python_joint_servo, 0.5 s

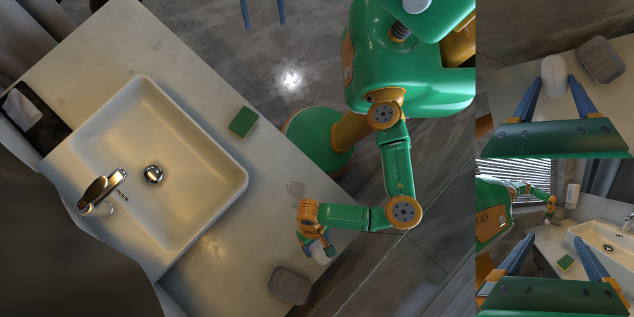R joints 50 48 -22 88 -44 90 -57, 347 -89 305, -14 97 -18, 99 14 -2, 80. L joints 59 100 -78 107 -113 90 137, 196 491 77, -25 41 -88, 83 56 3, 54. Torso joints 776. Camera 414 422 1109, 1 -19 -98, -100 1 -1
right.servo_j([0.869, 0.840, -0.377, 1.535, -0.764, 1.564, -0.999])
right.gripper.move(0.080)
left.servo_j([1.023, 1.737, -1.357, 1.869, -1.966, 1.570, 2.387])
left.gripper.move(0.054)
torso.move(0.776)

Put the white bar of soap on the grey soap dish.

right.servo_j([0.867, 0.842, -0.375, 1.536, -0.762, 1.566, -1.000])
left.servo_j([1.073, 1.420, -1.255, 1.121, -2.084, 1.450, 1.974])
left.gripper.move(0.044)
